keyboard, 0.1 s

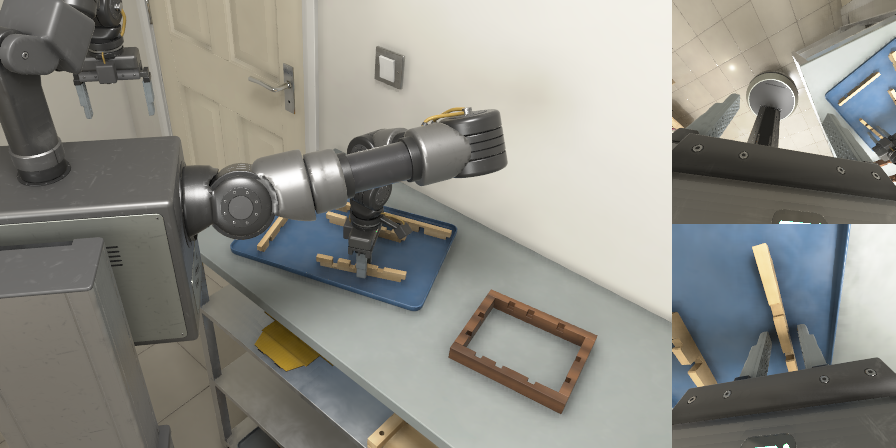R 69 912 999, 0 100 0, -28 0 -96, 36. L -427 598 1111, 0 100 0, 99 0 13, 110. Base. Camera 938, 1 62 78, 100 -1 0

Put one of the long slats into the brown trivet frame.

R> x36
